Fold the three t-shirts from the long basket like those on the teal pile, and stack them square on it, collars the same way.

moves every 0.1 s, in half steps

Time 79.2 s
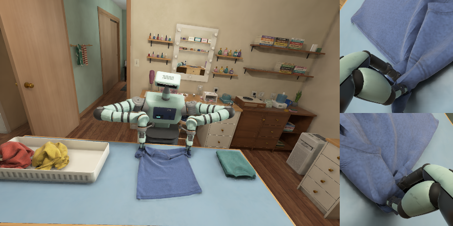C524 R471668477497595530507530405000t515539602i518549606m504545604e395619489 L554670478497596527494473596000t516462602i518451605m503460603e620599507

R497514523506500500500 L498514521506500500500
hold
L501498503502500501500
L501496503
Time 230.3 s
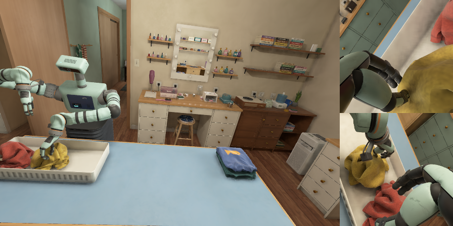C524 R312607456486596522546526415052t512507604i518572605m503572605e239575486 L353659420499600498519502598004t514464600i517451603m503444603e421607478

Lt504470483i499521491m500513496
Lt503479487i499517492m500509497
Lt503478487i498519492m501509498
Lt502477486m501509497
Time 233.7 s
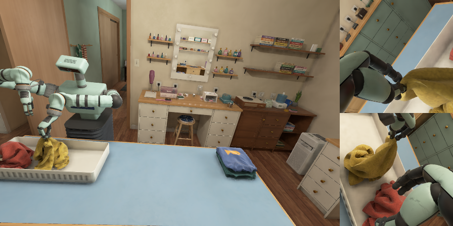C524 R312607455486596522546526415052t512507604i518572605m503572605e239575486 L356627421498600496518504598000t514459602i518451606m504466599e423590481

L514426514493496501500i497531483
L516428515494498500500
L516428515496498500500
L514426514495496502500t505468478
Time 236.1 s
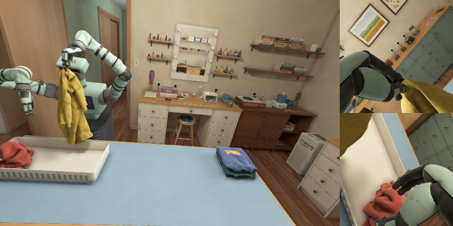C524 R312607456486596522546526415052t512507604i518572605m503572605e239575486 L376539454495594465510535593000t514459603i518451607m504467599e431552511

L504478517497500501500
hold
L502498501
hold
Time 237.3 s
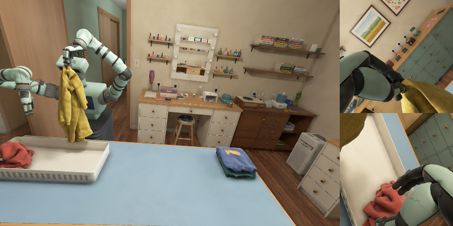C524 R312607456486596522546526415052t512507604i518572605m503572605e239575486 L376538455495593464510536593000t514459603i518451607m504467599e431551512

hold
hold
hold
hold
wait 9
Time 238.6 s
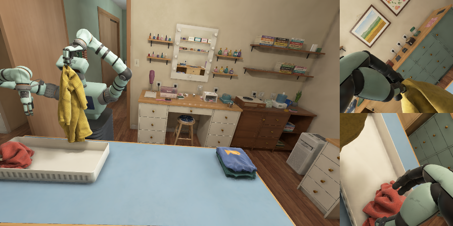C524 R312607456486596522546526415052t512507604i518572605m503572605e239575486 L376538455495593464510536593000t514459603i518451607m504467599e431551512

R475476514496502499500t500501500i500499500m500499500 L485478490494500500500
R452454524491506496500t500502500i500497500m500497500 L470460477489500500500
R441446528490508494500t501507500i500496500 L460454475488500502500
R440446530491506494500t500502500i500498500 L460454475487500501500
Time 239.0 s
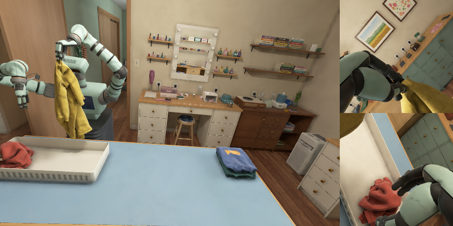C524 R302598460490598517543519412046t513511604i518569605m503569606e231573494 L370530450495591458510542590000t514459603i518451607m504467599e424549509

R443446529491506496500t500506500i500496500m500498500 L464454472487500501500
R449450525493506497500t500499500i500499500 L468458472487500501500
R470468516496504499500t500499500 L483474484
L497490497495500502500
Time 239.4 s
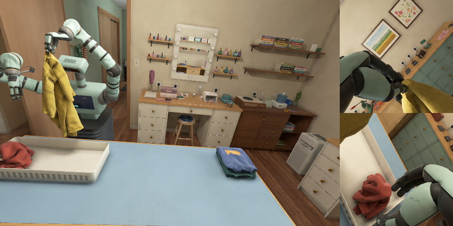C524 R293591464493599512541514410044t513511604i518567605m503568606e224572503 L364523445494588452510548587000t514459603i518451607m504467599e414546507

hold
hold
hold
Lm500501500
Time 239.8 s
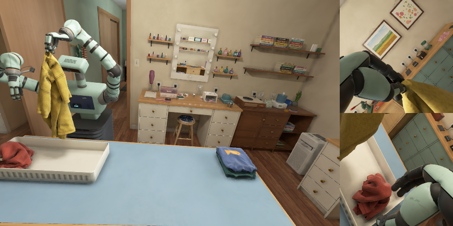C524 R294591464493599513540514410044t513511604i518567605m503568606e224572503 L364523444494587452510549587000t514459603i518451607m504467599e415547507

hold
hold
Lm500501499
hold
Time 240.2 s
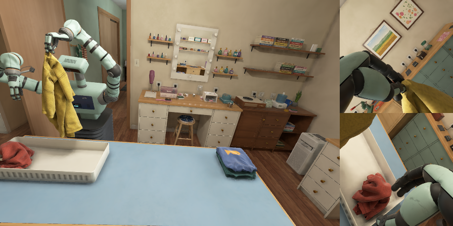C524 R294591464493599513540514410044t513511604i518567605m503568606e224572503 L364523444494587452510549587000t514459603i518450607m504468599e415547507

B500504500
B500511500
L507496505500500500500 B500518500
B500524500
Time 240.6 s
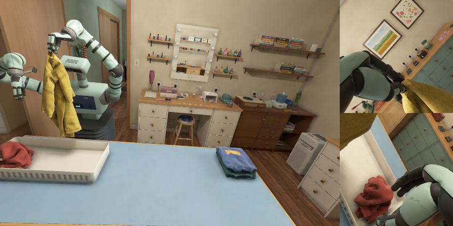C524 R299591464493599513540514410044t513511604i518567605m503568606e228572503 L369523445494587452510549587000t514459603i518450607m504468598e419547507

L512498503 B501530500
B501536500
B501542500
B501547500
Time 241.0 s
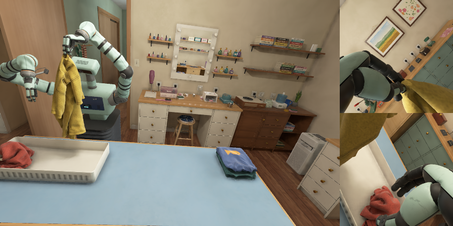C524 R316591465493599513540514410044t513511604i518567605m503568606e244572504 L387523445494587452510549587000t514459603i518450607m504468598e435547507

B501551500
B500556500
B500560500
B501563500
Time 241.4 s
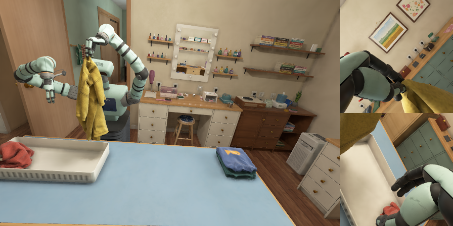C524 R342591466493599512540514410044t513511604i518567605m503568606e269572505 L413523446494587452510549587000t514459603i518450607m504468598e459547508

B501566500
R502498501 L504498501 B501568500
B501569500
B501570500
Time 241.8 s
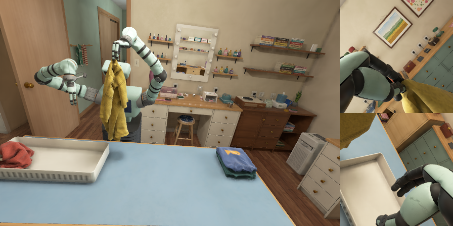C524 R373591467493599513540514410044t513511604i518567605m503568606e299572506 L443523447494587452510549587000t514459603i518450607m504468598e490547509

B501571500
B501570500
B501569500
B501568500
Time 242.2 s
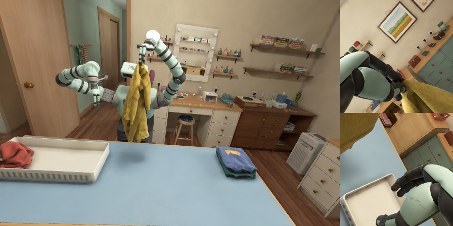C524 R404591468493599513540514410044t513511604i518567605m503568606e330572507 L475523448494587452510549587000t514459603i518450607m504468598e521547510

B501565500
B501562500
B501559500
B501555500
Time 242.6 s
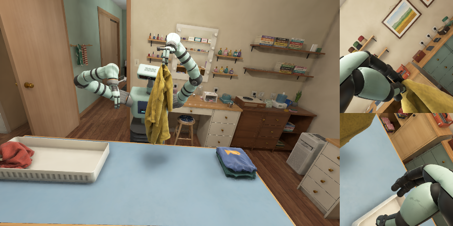C524 R432591469493599513540514410044t513511604i518567605m503568606e359572508 L503523449494587452510549587000t514459603i518450607m504468598e549547511

B501550500
B501545500
B501540500
B500535500
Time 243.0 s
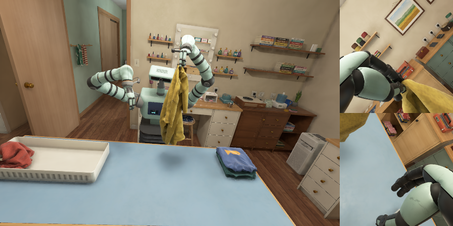C524 R452591470492599513540515410044t513511604i518567605m503568606e379572509 L523523450494587452510549587000t514459603i518450607m504468598e570547512

B500529500
B500522500
B500516500
B500509500
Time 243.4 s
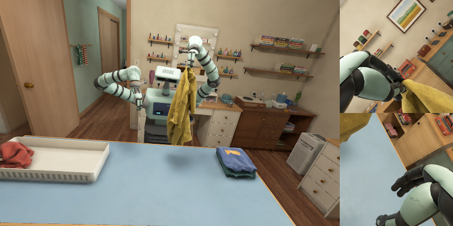C524 R461591470492599513540515410044t513511604i518567605m503568606e390572509 L532523451494587452510549587000t514459603i518450607m504468598e580547513

hold
hold
hold
hold
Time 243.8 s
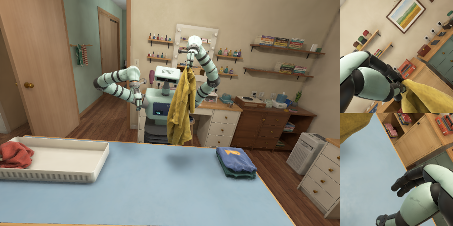C524 R460591470493599513540514410044t513511604i518567605m503568606e391572510 L531523450494587452510549587000t514459603i518450607m504468598e581547513

hold
hold
hold
hold
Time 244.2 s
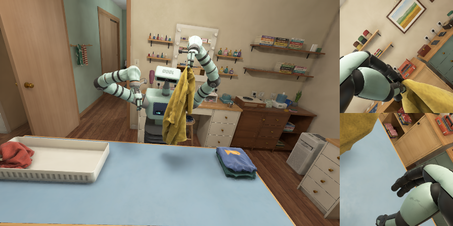C524 R461591470493599513540514410044t513511604i518567605m503568606e390572510 L531523450494587452510549587000t514459603i518450607m504468598e581547513

hold
hold
hold
hold
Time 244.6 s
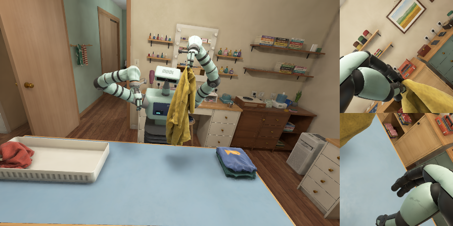C524 R460591470493599513540514410044t513511604i518567605m503568606e390572509 L531523450494587452510549587000t514459603i518450607m504468598e581547513

hold
hold
hold
hold
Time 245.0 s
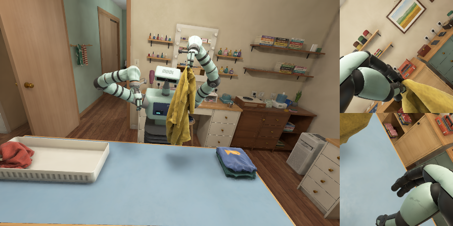C524 R460591470493599513540514410044t513511604i518567605m503568606e390572509 L531523450494587452510549587000t514459603i518450607m504468598e581547513

hold
hold
hold
hold
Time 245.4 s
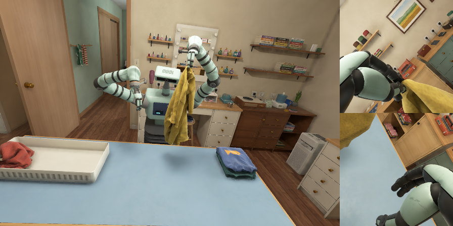C524 R460591470493599513540514410044t513511604i518567605m503568606e390572509 L531523450494587452510549587000t514459603i518450607m504468598e581547513

hold
hold
hold
L498506467493498501500
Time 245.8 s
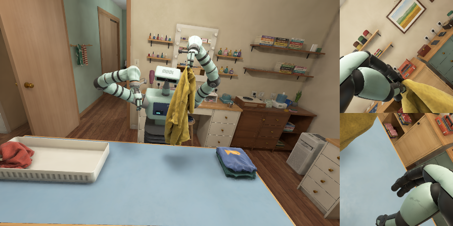C524 R460591470493599513540514410044t513511604i518567605m503568606e390572509 L531523449494587451509550586000t514459603i518450607m504468598e581547513

L496514429487498501500
L495518416485498500500
L495518416484496502500
L494516420482496501500
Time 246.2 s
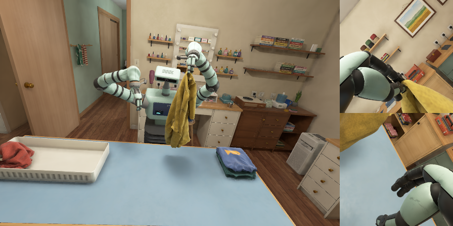C524 R460591470493599513540515410044t513511604i518567605m503568606e390572509 L529528430495581442507558581000t514459603i518450607m504468598e578552505

L495516422482498501500
L495516421482496501500
L494516418482496501500
L494518418482498501500
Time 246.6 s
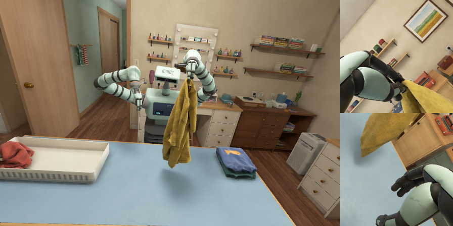C524 R460591470493599512540514410044t513511604i518567605m503568606e390572510 L528532411496574432505568573000t514458603i518450607m504468598e573558498

L494518420482498501500
L495518421482496501500
L497516423482496501500
L496512436485498500500
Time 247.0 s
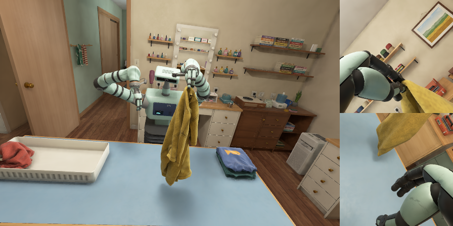C524 R460591470493599513540514410044t513511604i518567605m503568606e390572510 L526536392497566425503575566000t514458602i518450607m504468598e562564493

L498510447487498501500
L498508452488498502500
L499518470
L500534496500498500500
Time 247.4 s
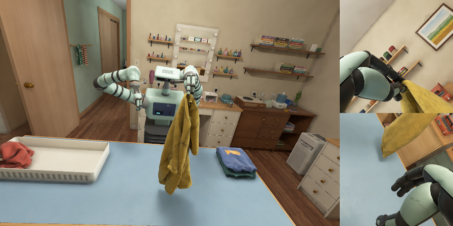C524 R460591470493599513540514410044t513511604i518567605m503568606e390572510 L525540383498562421502579562000t514458602i518450607m504468598e549567492

L506546507504498501500e561518483
L509550510506500502500
L505552509508502501500
L501548509509502499500
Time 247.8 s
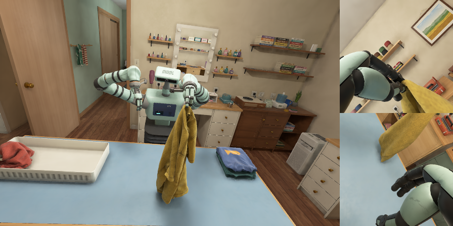C524 R461591470493599512540514410044t513511604i518567605m503568606e391572509 L526552383497565424501576565000t514458602i518450607m504468598e562570489

L498548521511500500500
L499548540513500501500
L499548551515500500500
L500548554517500500500
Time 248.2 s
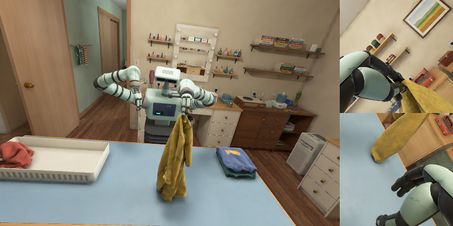C524 R460591470493599513540514410044t513511604i518567605m503568606e390572509 L525564392498572431501569572000t514458602i518450607m504468598e572574488

L497548555519500501500e536504506
L497550555520500499500
L496548557518500499500
L495552554518500499500
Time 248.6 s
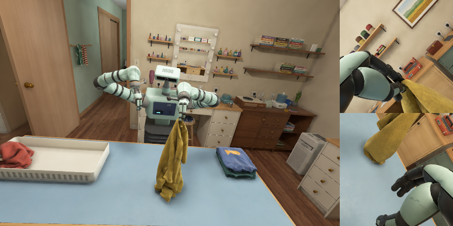C524 R460591470493599512540514410044t513511604i518567605m503568606e390571510 L524576404498580440502560580000t514458602i518450607m504468598e581575489

L496550552520500499500
L499550551519500501500
L498548553517500500500e519500507
L497548555518500499500
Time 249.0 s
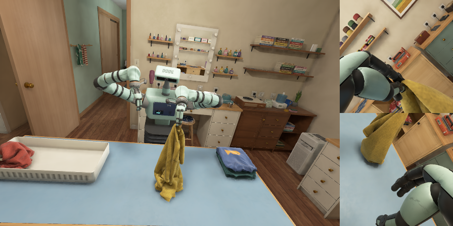C524 R460591470493599513540515410044t513511604i518567605m503568606e390572510 L523589416498587451502549587000t513457602i518450607m504468599e586575491

L497548555520500499500
L496548552519500501500
L498534538513500501500
L500512517507500499500
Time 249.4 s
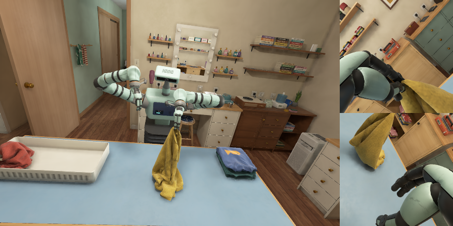C524 R460591470493599513540514410044t513511604i518567605m503568606e390572510 L523598425498591460502540591000t513457602i518450607m504468599e589576492

hold
L499496502502500501500
hold
hold
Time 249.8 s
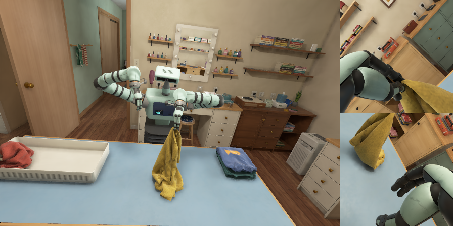C524 R460591470493599513540514410044t513511604i518567605m503568606e390572510 L522598425498592461502539592000t513457602i518450607m504468599e589576492

hold
hold
hold
hold
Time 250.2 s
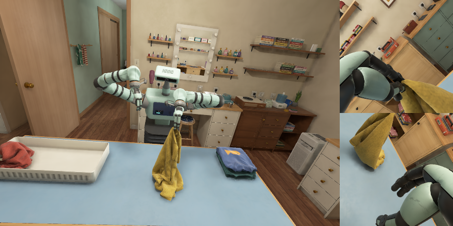C524 R460591470493599513540514410044t513511604i518567605m503568606e390572510 L522598425498592461502539592000t513457602i518450607m504468599e589576492

hold
hold
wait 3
L501520524509500499500
L501542546517500500500
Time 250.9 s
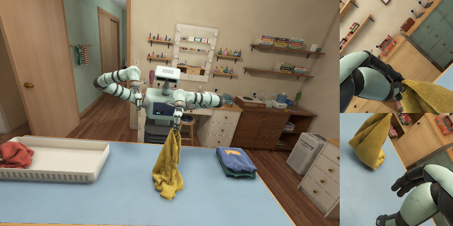C524 R460591470493599513540514410044t513511604i518567605m503568606e390572510 L522602429498594465502535594000t513457602i518450607m504468599e589576492

L501548552520500499500
L502548553520500499500
L502548553522500500500
L501548550522500500500
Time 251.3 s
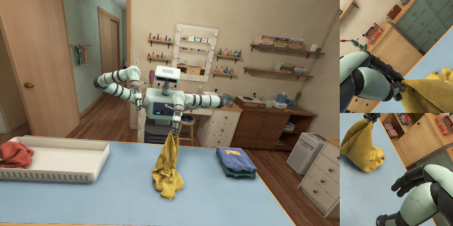C524 R460591470493599513540514410044t513511604i518567605m503568606e390572510 L523614440498598480502520598000t513457602i518450607m504468599e592577493

L501548550522500500500
L501546552522500500500
L501546552522500498500
L501548550522500498500
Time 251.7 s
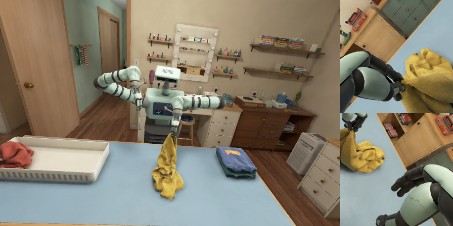C524 R460591470493599513540514410044t513511604i518567605m503568606e390572510 L523625452499600495502505600000t513457602i518450607m504468599e593578493

L503548551522500500500
L503550551522500500500
L503554546520500499500
L502558544520500499500
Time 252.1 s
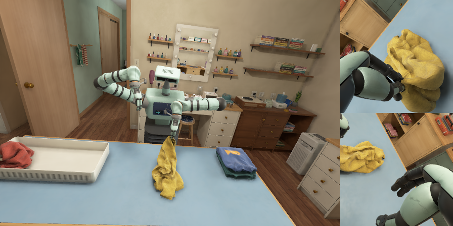C524 R460591470493599513540514410044t513511604i518567605m503568606e390572510 L523638463499599511502489599000t513457602i518450607m504468599e594580492

L502560542520500499500
L502560542519500501500
L502560542519500501500
L504560543520500499500
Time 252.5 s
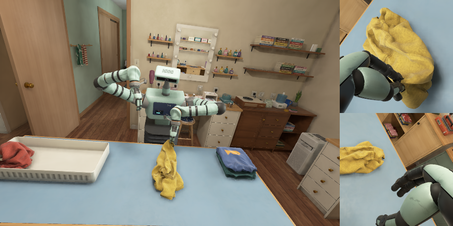C524 R460591470493599513540514410044t513511604i518567605m503568606e390572510 L523652473499597525502475597000t513457602i518450607m504468599e594587490

L504562543520500499500
L502558538520500499500
L502532522
L501508507
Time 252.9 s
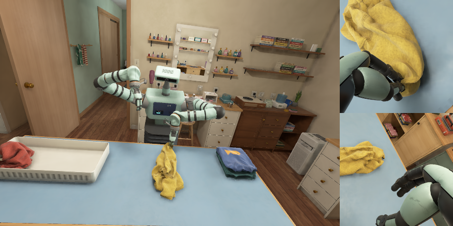C524 R460591470493599513540514410044t513511604i518567605m503568606e390572510 L524662480500593535502465593000t513457602i518450607m504468599e593594488

hold
hold
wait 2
L502498501
L503498499
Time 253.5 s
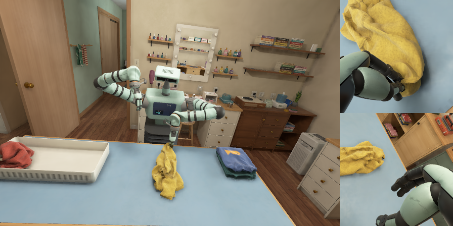C524 R460591470493599513540514410044t513511604i518567605m503568606e390572510 L524663479500594535502465593000t513457602i518450607m504468599e593594488

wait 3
Lt505473481i497532483m500499501
Lt502488493i498519492m500492504
Lt500509501i499504497m500488505
Lt500517503i500498498m499484505
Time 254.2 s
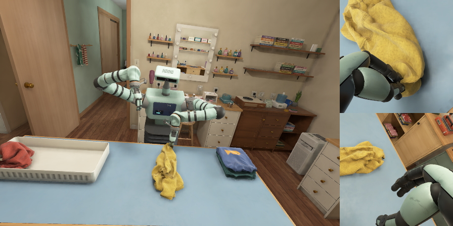C524 R460591470493599513540514410044t513511604i518567605m503568606e390572510 L524663479500594535502465594000t513458602i518449607m504465599e593594488

Lt500519503i500498498m499484506
Lt499518502m499487504
Lt499506501
Lt499500500
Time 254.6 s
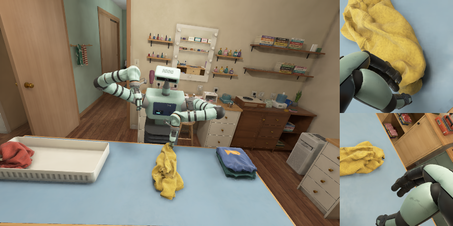C524 R460591470493599513540514410044t513511604i518567605m503568606e390572510 L524663479500594535502465593016t513477604i518448605m503448605e593594488

Lt500502500i500495500m500494500
Lt500504500i500494500m500493500
hold
hold
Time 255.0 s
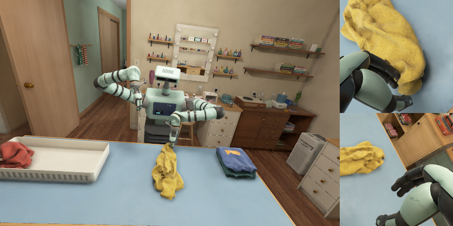C524 R460591470493599513540514410044t513511604i518567605m503568606e390572510 L524663479500594535502465593024t512479605i518442605m503442605e593594488

hold
hold
Lt500505500i500495500m500496500
Lt500507500i500493500m500493500
Lm500494500
